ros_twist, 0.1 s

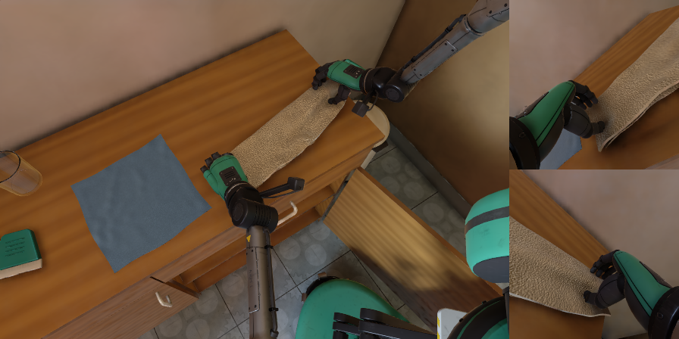R 326 -630 829, 27 -15 -95, 81 -50 31, 40, tips 15 20 124, 21 74 125, 4 75 125, -13 75 122, -27 76 109. L 509 -330 831, 20 -22 -95, -63 71 -30, 40, tips 15 -20 125, 21 -74 125, 4 -75 125, -12 -75 122, -28 -77 109. Camera 372 -41 1518, 11 -42 -90, -97 -24 -1

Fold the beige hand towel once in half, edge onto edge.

right_twist: {linear: {x: -0.028, y: 0.021, z: -0.005}, angular: {x: 0.00, y: 0.00, z: 0.00}}
right_gripper: {position: 0.042}
right_thumb: {thumb_x: 0.000, thumb_y: 0.000, thumb_z: 0.000}
right_index: {index_x: 0.000, index_y: 0.000, index_z: 0.000}
right_middle: {middle_x: 0.000, middle_y: 0.000, middle_z: 0.000}
right_ring: {ring_x: 0.000, ring_y: 0.000, ring_z: 0.000}
right_little: {little_x: 0.000, little_y: 0.000, little_z: 0.000}
left_twist: {linear: {x: -0.006, y: 0.010, z: -0.006}, angular: {x: 0.00, y: 0.00, z: 0.00}}
left_gripper: {position: 0.040}
left_thumb: {thumb_x: 0.000, thumb_y: 0.000, thumb_z: 0.000}
left_index: {index_x: 0.000, index_y: 0.000, index_z: 0.000}
left_middle: {middle_x: 0.000, middle_y: 0.000, middle_z: 0.000}
left_ring: {ring_x: 0.000, ring_y: 0.000, ring_z: 0.000}
left_little: {little_x: 0.000, little_y: 0.000, little_z: 0.000}
